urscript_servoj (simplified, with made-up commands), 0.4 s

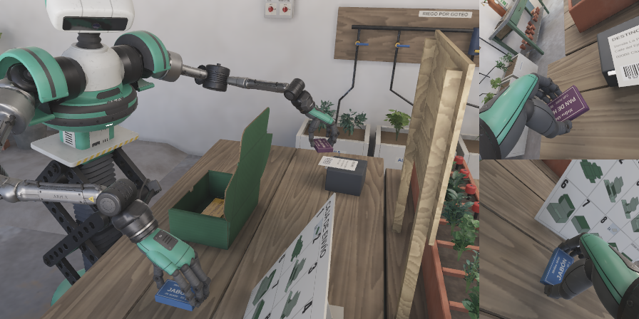R joints 53 56 -44 84 62 -56 6, 613 -335 843, 0 0 -100, 97 22 0, 76, tips 15 5 124, 21 98 127, 4 95 125, -13 95 122, -28 95 107. L joints 50 62 -40 79 42 -65 47, 596 505 859, 1 1 -100, -83 -56 -2, 51, tips 16 -14 124, 21 -80 125, 4 -80 125, -13 -80 122, -27 -76 109. Torso joints 231. Base. Camera 1042 -828 1406, -47 79 -41, 86 51 0
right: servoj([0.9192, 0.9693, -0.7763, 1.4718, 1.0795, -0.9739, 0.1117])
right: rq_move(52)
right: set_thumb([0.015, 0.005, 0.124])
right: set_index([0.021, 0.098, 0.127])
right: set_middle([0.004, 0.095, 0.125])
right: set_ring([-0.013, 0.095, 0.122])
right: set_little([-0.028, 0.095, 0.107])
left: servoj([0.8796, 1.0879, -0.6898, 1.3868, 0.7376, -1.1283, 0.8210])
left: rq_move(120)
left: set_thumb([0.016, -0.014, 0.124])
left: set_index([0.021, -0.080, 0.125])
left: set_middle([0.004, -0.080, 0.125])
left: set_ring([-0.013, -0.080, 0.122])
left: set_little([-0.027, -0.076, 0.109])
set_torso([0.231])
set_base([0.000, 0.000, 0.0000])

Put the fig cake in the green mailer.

right: servoj([0.8811, 1.0531, -0.7550, 1.6497, 1.1003, -1.0146, 0.1703])
right: rq_move(92)
right: set_thumb([0.015, 0.023, 0.123])
right: set_index([0.021, 0.094, 0.127])
right: set_middle([0.004, 0.089, 0.125])
right: set_ring([-0.013, 0.093, 0.122])
left: servoj([0.7058, 1.3598, -0.6260, 1.8175, 0.8481, -1.1803, 1.0094])
left: rq_move(159)
left: set_thumb([0.015, -0.032, 0.121])
left: set_index([0.020, -0.070, 0.124])
left: set_middle([0.004, -0.074, 0.124])
left: set_ring([-0.012, -0.077, 0.121])
set_base([0.000, 0.000, -0.0005])
